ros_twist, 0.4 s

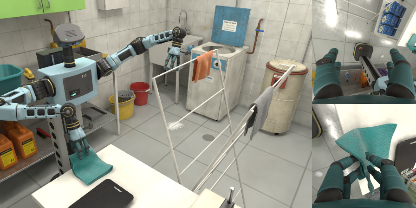R 474 -264 923, 35 -5 -93, 92 -13 36, 3, tips 18 -12 130, 19 7 132, -19 14 133, -19 -6 132. L 468 450 1155, 3 -33 -94, 22 -92 33, 112, tips 19 66 131, 19 -66 131, -19 -66 131, -19 66 131. Camera 1311 -775 1701, -54 69 -48, 78 63 2

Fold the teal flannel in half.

right_twist: {linear: {x: 0.004, y: 0.001, z: 0.003}, angular: {x: 0.00, y: 0.01, z: 0.00}}
right_gripper: {position: 0.000}
right_thumb: {thumb_x: 0.000, thumb_y: 0.000, thumb_z: 0.000}
right_index: {index_x: 0.000, index_y: 0.000, index_z: 0.000}
right_middle: {middle_x: 0.000, middle_y: 0.000, middle_z: 0.000}
right_ring: {ring_x: 0.000, ring_y: 0.000, ring_z: 0.000}
left_twist: {linear: {x: 0.000, y: 0.000, z: 0.000}, angular: {x: 0.00, y: 0.00, z: 0.00}}
left_gripper: {position: 0.112}
left_thumb: {thumb_x: 0.000, thumb_y: 0.000, thumb_z: 0.000}
left_index: {index_x: 0.000, index_y: 0.000, index_z: 0.000}
left_middle: {middle_x: 0.000, middle_y: 0.000, middle_z: 0.000}
left_ring: {ring_x: 0.000, ring_y: 0.000, ring_z: 0.000}
